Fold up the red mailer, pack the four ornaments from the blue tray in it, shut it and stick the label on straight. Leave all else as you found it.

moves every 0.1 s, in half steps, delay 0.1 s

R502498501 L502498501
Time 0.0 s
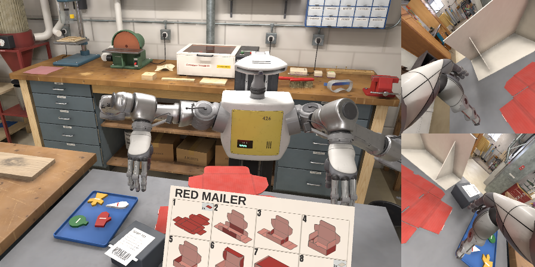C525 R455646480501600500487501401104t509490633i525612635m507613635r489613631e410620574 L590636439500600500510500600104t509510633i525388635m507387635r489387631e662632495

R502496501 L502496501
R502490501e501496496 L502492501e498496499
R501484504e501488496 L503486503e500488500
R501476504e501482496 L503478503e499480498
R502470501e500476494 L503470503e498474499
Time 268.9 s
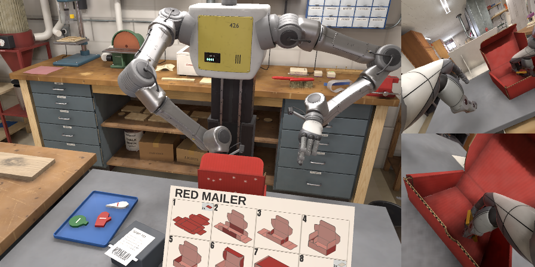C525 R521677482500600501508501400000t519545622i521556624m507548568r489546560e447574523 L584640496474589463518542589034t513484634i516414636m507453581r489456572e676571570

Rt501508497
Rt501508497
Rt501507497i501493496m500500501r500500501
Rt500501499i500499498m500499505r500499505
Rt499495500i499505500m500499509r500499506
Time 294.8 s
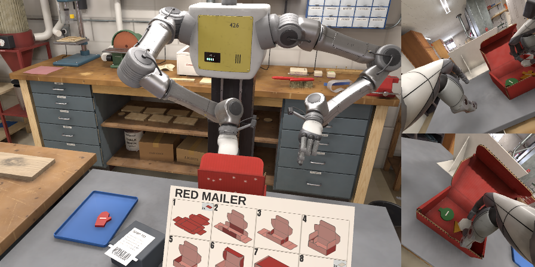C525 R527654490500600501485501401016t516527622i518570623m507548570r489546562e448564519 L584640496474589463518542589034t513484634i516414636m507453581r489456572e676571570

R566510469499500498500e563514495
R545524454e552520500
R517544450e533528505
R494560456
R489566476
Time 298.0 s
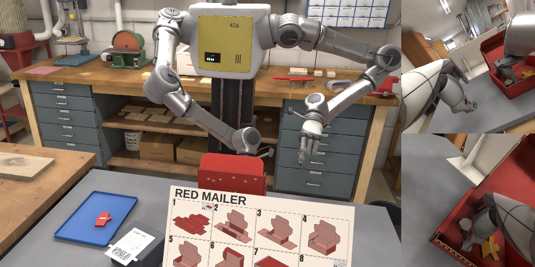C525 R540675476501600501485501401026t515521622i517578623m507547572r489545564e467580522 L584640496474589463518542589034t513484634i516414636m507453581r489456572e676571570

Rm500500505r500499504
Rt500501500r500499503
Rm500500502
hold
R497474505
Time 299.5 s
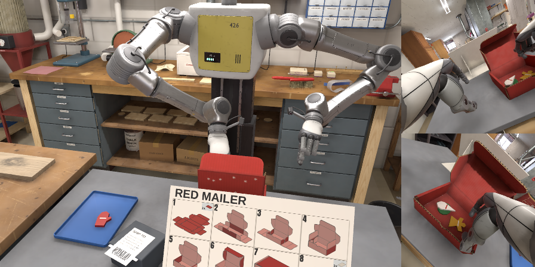C525 R515654493500600500499500400029t515520622i516582623m507547580r489544571e439562521 L584639496474589463518542589034t513484634i516414636m507453581r489456572e676571570

R397494525500478500500e400462543
R396494523502478499500e404460550
R398496520502478499500
R404502504502474499500
R413506479502468499500
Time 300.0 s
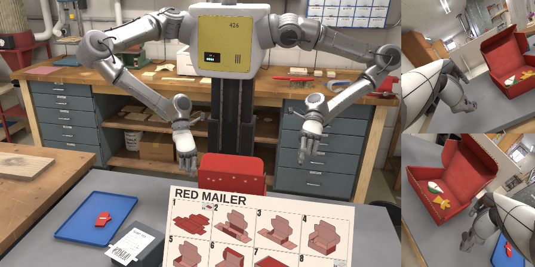C525 R488653498500600500521500402029t515520622i516582623m507547580r489543571e411553535 L584639496474589463518542589034t513484634i516414636m507453581r489456572e676571570

R419510464500464500500e456470537
R424512459500464500500
R426512458502464499500
R427510460500464500500
R425508461499464498500
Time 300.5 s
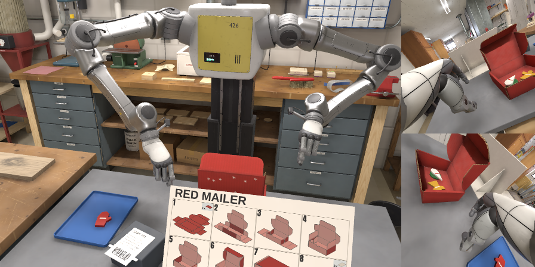C525 R467656488500600501552501415029t515520622i516582623m507547580r489544571e399547545 L584640496474589463518542589034t513484634i516414636m507453581r489456572e676571570

R422508458499464498500
R419508456500464500500
R422510458500464500500
R424510457499464498500
R422510459500464500500
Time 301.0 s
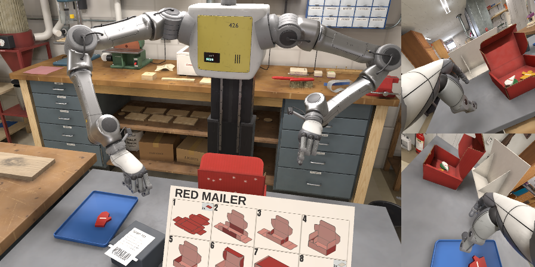C525 R446659476500600501578501438029t515520622i516582623m507547580r489544571e395551549 L584639496474589463518542589034t513484634i516414636m507453581r489456572e676571570

R425510461500464500500
R427512462500466500500
R434510464500468500500
R444510472501474502500
R447510475501478502500
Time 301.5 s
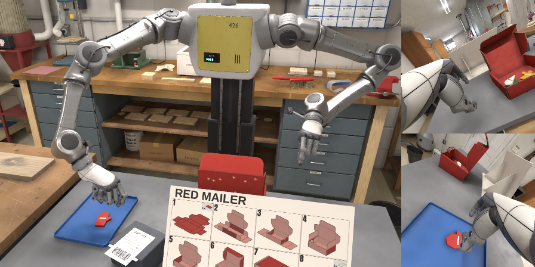C525 R426663466501600500594500467029t515520622i516582623m507547580r489544571e403563544 L584639496474589463518542589034t513484634i516414636m507453581r489456572e676571570

R459514480501484502500e584590466
R483522492501492502500e578588480
R502530501e554558491
R504524507e528528494
R501506504499500502500e510508497
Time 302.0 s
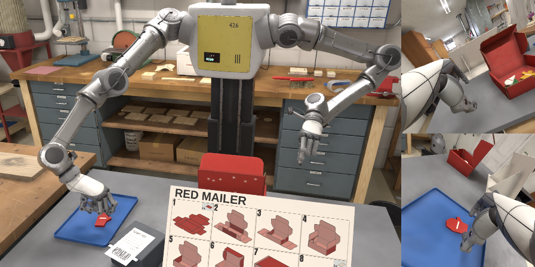C525 R420669462500600501597500476029t515520622i516582623m507547580r489543571e420582538 L584639496474589463518542589034t513484634i516414636m507453581r489456572e676571570

hold
hold
hold
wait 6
R498470509 L499472504
R500442508e441400496 L499444504
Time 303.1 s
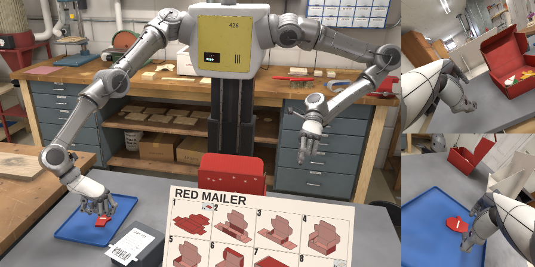C525 R420669462499600501597501476029t515520622i516582623m507547580r489543571e421583538 L584639496474589463518542589034t513484634i516414636m507453581r489456572e676571570

R504420505e446414507 L500430506
R500424508e458438512 L501426504
R500440506e474460509 L501442502
R499472504 L499474502
L500494500
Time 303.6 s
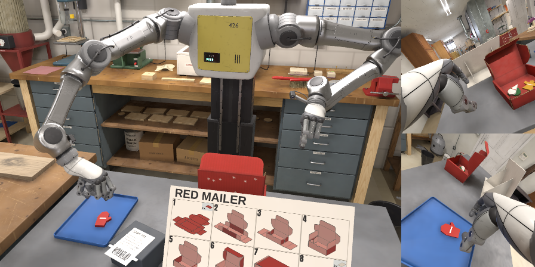C525 R420654463499600500597501476029t515520622i516582623m507547580r489543571e407560539 L584624497474589463519542589034t513484634i516414636m507453581r489456572e678555566

hold
hold
hold
R500498506
R498498507 L497498505
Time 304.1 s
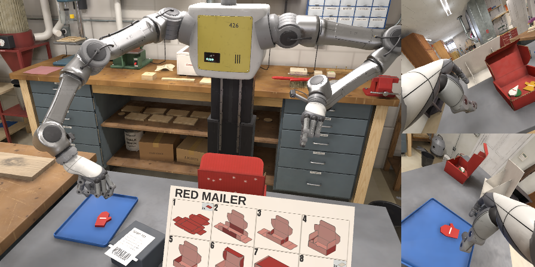C525 R420652463499600501597501476029t515520622i516582623m507547580r489543571e407560539 L584623496474589463518542589034t513484634i516414636m507453581r489456572e678554566

hold
R499498504
L501498504
hold
hold
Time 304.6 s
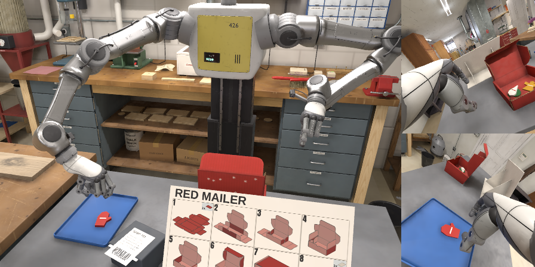C525 R420652463499600501597501476029t515520622i516582623m507547580r489543571e406560540 L584623497474589463518542589034t513484634i516414636m507453581r489456572e678555566

R501508504e505518496 L501508502e498512494
R501526504e505536496 L501526502e498528494
R499542504e507550496 L499540502e499546498
R499546502e509556495 L499546502e499554502
R499540502e507550496 L499540502e498548501
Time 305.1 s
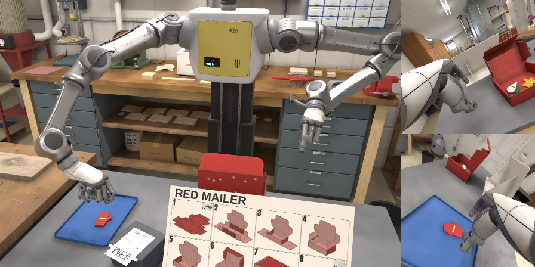C525 R420659464500600501597501476029t515520622i516582623m507547580r489543571e407566540 L584629497474589463518542589034t513484634i516414636m507453581r489456572e678560566

R501536504e505544496 L501536502e499540498
R501532502e503540497 L501534504e499538496
R499534502e503542497 L501534504e499538496
R499528502e499538498 L499528502e500530492
R501514504 L499514502
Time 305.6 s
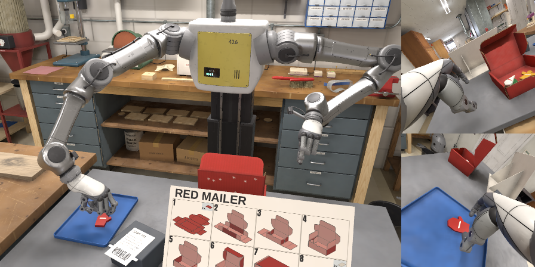C525 R420670464499600501597501476029t515520622i516582623m507547580r489543571e407577539 L584640497474589463518542589034t513484634i516414636m507453581r489456572e678571566

hold
hold
hold
hold
R501516502499502496500
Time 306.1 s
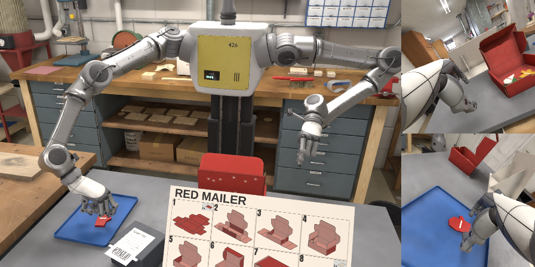C525 R420671464499600501597501476029t515520622i516582623m507547580r489543571e406579540 L584641497474589463518542589034t513484634i516414636m507453581r489456572e678573566

R503530503500504494500
R502534506
R500528506
R499514504498500501500 L501498502
R499506504
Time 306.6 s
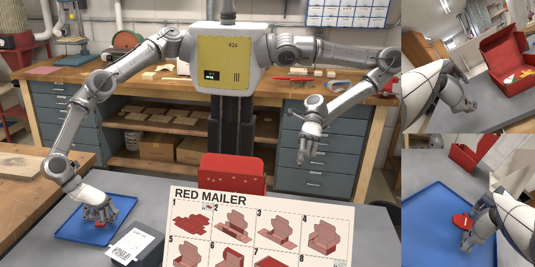C525 R420678464502600501597498474028t515520621i516582623m507547580r489543571e409586540 L584641497474589463518542589034t513484634i516414636m507453581r489456572e678573565

hold
hold
Rt500503501i500497500
R501504504t501504501i501495501
Ri501495500
R501504504t501504500i501495500
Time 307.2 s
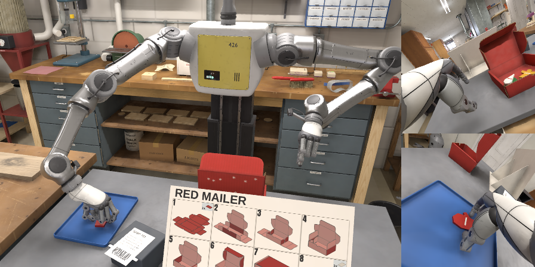C525 R420678464502600500597498474025t515522622i517579623m507547580r489543571e409587540 L584641497474589463518542589034t513484634i516414636m507453581r489456572e678573565

Rt500504500i500495500
Ri500495500
Rt500504501i500496501
Rt500501500i500499500
Rt500504500i501497499m500500498r500500498
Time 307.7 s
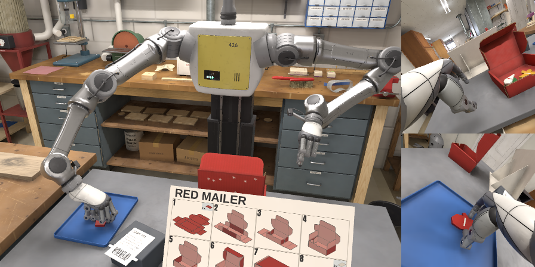C525 R420677464502600500597498474019t516526622i517574624m507547580r489543571e409587540 L584641497474589463518542589034t513484634i516414636m507453581r489456572e678573565

Rt500504499i501495498m500500496r500500497
Rt500505499r500500497
R501502504m500500497r500500497
Rt500505500m500500497r500500497
hold
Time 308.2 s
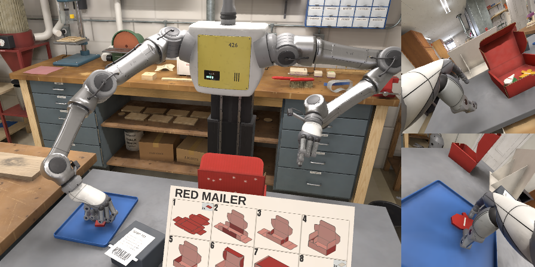C525 R420678464502600500597498474018t516526621i518573623m507547576r489544567e409587540 L584641497474589463518542589034t513484634i516414636m507453581r489456572e678573565

R501498504t500505500m500500497r500500497
R501488504
R501482504t500505499i500495499m500500497r500501497
R501478502t500503499i500497499m500501497
R502476501i500497500m500501500r500501500
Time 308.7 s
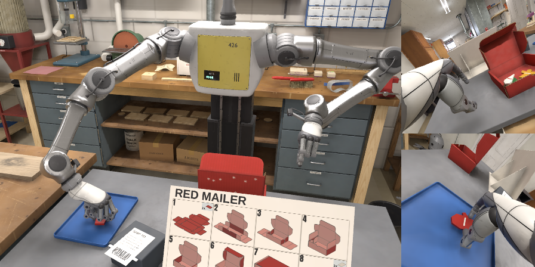C525 R420676464502600501597498475017t516527622i518573623m507547571r489544563e408584540 L584641497474589463518542589034t513484634i516414636m507453581r489456572e678573565

R509470502m500500502r500501502
R509474502
Rt500502500m500499502r500500502
hold
hold
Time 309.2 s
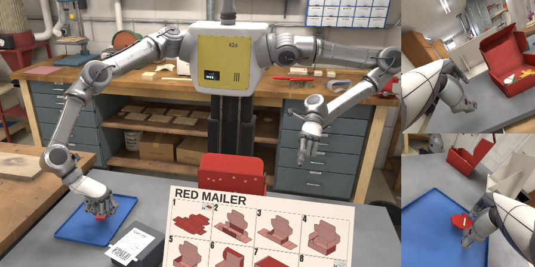C525 R422670463502600500597498474018t516526622i517573624m507547573r489545565e406579540 L584641497474589463518542589034t513484634i516414636m507453581r489456572e678573565

hold
hold
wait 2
R504498507500510500500
R508498512500520500500
R509496516500522500500
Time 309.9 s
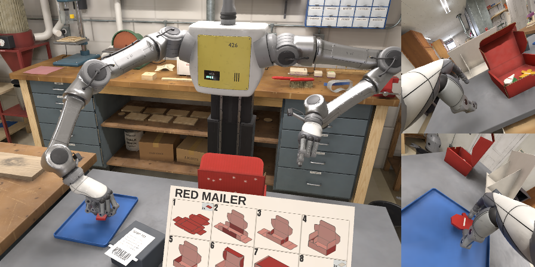C525 R422671463502600501596498472018t516526622i517573624m507547573r489545565e405578541 L584641497474589463518542589034t513484634i516414636m507453581r489456572e678573565

R509496516500522500500
R508498514500522500500t501505499i501495498
R508500512500522500500m500501499r500500499
R508498512500522500500
R510498514500522500500t500505499m500500499
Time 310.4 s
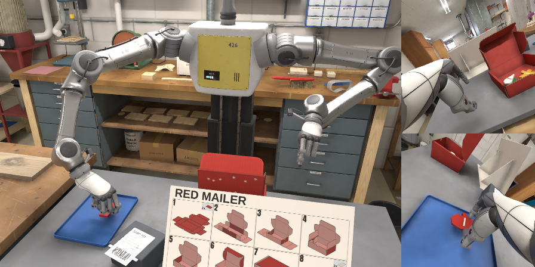C525 R425671467502600501587499450018t516527622i518573623m507548572r490545564e398572547 L584641497474589463518542589034t513484634i516414636m507453581r489456572e678573565

R510498514498522501500t501506499m500500499r500500499
R510496514498522501500i501494499m500500498r499501498
R508496514500522500500
R506498515499522498500i501494498m500500498r500501498
R506500515499522498500
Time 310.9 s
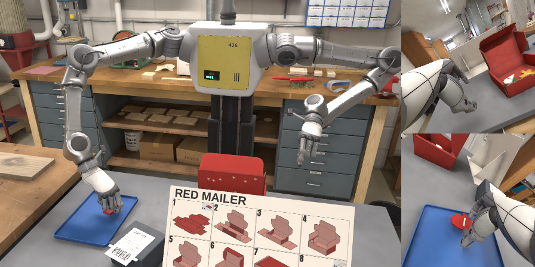C525 R427670470501600501576500434017t516527622i518573624m507548570r489546562e393567552 L584641497474589463518542589034t513484634i516414636m507453581r489456572e678573565

R508500514500522500500
R508500514500522500500
R508500514500522500500t500505499i500496499
R508498514500522500500t500504499i500497500
R501498502500500500500t500501501i500501502m500499511r500497510
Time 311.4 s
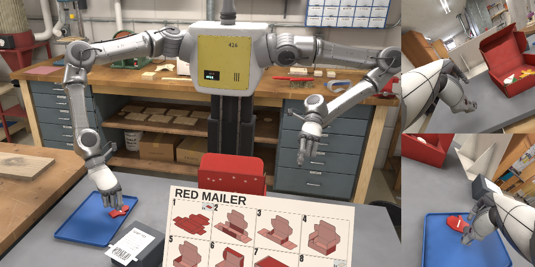C525 R429671473502600500558499419008t517533621i519566622m507548569r489546561e390565556 L584641497474589463518542589034t513484634i516414636m507453581r489456572e678573565

Rt500502501i500498502
R498500499500494500500t500503501i500497501
Rt500504500i500495500
Rt501504500i501495500
Rt501504500i501495500
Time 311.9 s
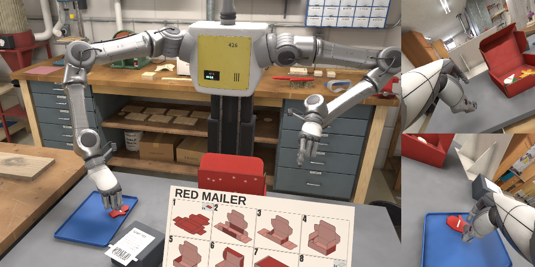C525 R429671473502600501560499420001t518537622i519563624m507547580r489543571e390565556 L584641497474589463518542589034t513484634i516414636m507453581r489456572e678573565

Rt501504500i501495500
Rt500499500i499502500
Rt500496500i499506500
Rt500500501i499502500
R501500504498502499500t500498500i500503500
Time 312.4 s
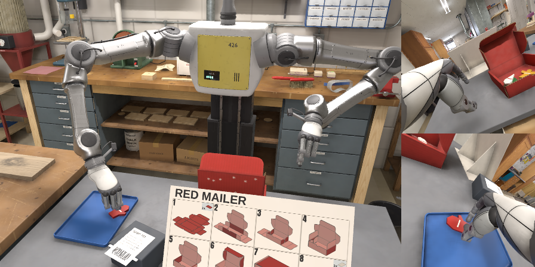C525 R429671473502600501560499420000t518538622i519563624m507547580r489543571e390565556 L584641497474589463518542589034t513484634i516414636m507453581r489456572e678573565

R503500503t500499500i500501500
Rt499495500i499505500
R503500503500502500500t500499500i500501500
R503502503t499497500i499503500
R503502503498502501500t499494500i499505500
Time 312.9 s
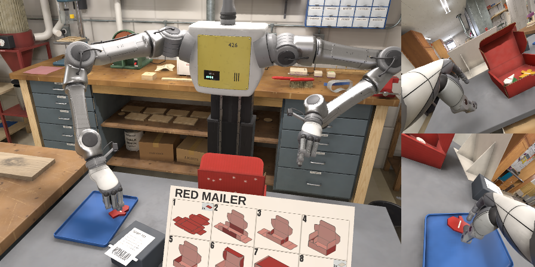C525 R430671473502600500559498419004t517536622i519566624m507547580r489543571e389566557 L584641497474589463518542589034t513484634i516414636m507453581r489456572e678573565

Rt499491500i499509500
Rt498490500i499510500
R499506502t499490500i499510500
R501516502
R501522502
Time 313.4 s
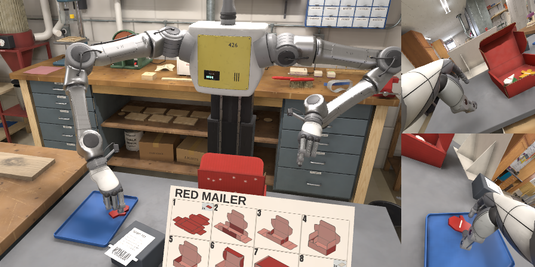C525 R430672473502600499558498419022t515524622i517578624m507547580r489543571e389567557 L584641497474589463518542589034t513484634i516414636m507453581r489456572e678573565

R501522504
R499512504
hold
hold
R501498502
hold
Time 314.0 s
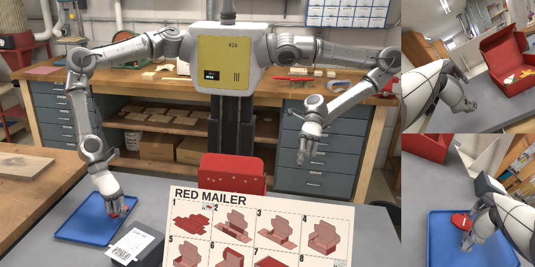C525 R430677473502600499558498419027t515521622i517581624m507547580r489543571e390571557 L584641497474589463518542589034t513484634i516414636m507453581r489456572e678573565

hold
hold
R500498500
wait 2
Rt500502500i500498500
R499498502t501505500i501495500
R499496502t501505500i501494500
Rt501505500i501494500
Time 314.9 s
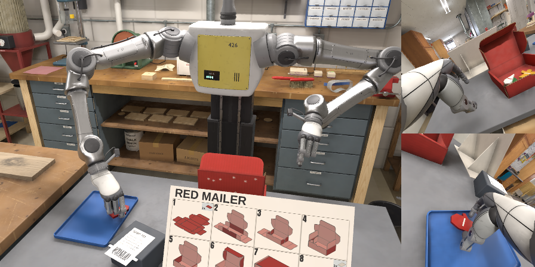C525 R430677473502600499558498419024t515523622i517579624m507547580r489543571e390571557 L584641497474589463518542589034t513484634i516414636m507453581r489456572e678573565

Rt501504500i500494500
Rt501504500i500494500
Rt501505500i501494500
Rt500502500i500498499
Rt500504498i501495497m500500498r500500498
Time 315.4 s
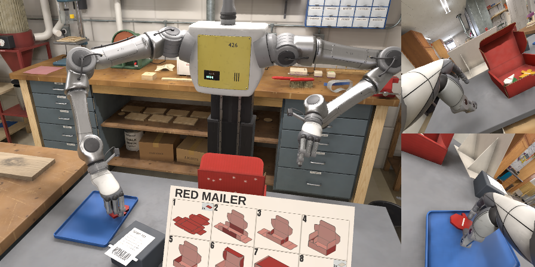C525 R430676473502600499558498419015t516528623i518571625m507547580r489543571e390571557 L584641497474589463518542589034t513484634i516414636m507453581r489456572e678573565

Rt500504498m500500496r500500497
Rt500506499i501494498r500500497
Rt501507499m500500497r500500497
Rt501508499i501493498m500500497r500500497
Rt500507499m500500497r500500497
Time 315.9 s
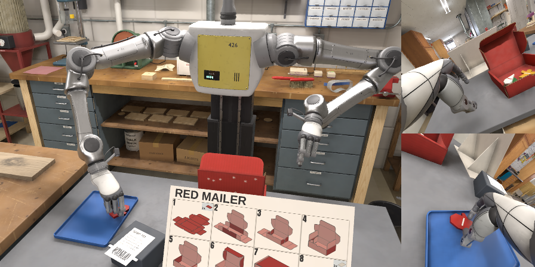C525 R430676473502600499558498419014t516529622i518571624m507547575r489543567e390571557 L584641497474589463518542589034t513484634i516414636m507453581r489456572e678573565

Rt500507498m500500497r500501497
Rt500507498m500500497r500501497
R500498500
R500494500t500507498m500500497r500501498
R499492502
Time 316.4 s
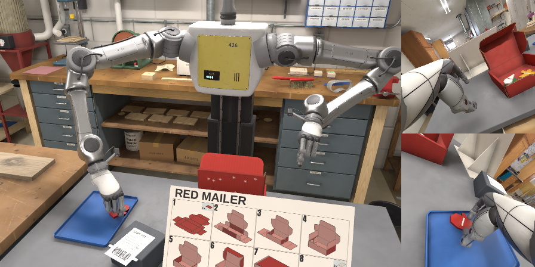C525 R430676473502600499558498419014t516529622i518571624m507547571r489544563e390571557 L584641497474589463518542589034t513484634i516414636m507453581r489456572e678573565

R499492502
R499492502t500507498m500501499r500501499
R499492502
R499488502
R499482502
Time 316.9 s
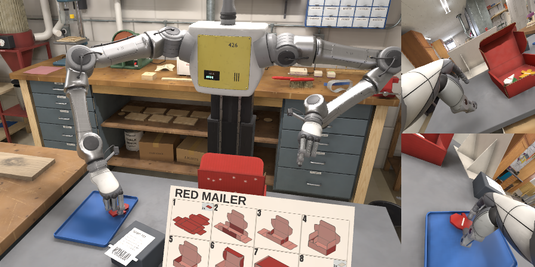C525 R430674473502600499558498419014t516529622i518571624m507548568r489546561e389569557 L584641497474589463518542589034t513484634i516414636m507453581r489456572e678573565

R499478502
R501478502
R502484501
hold
hold
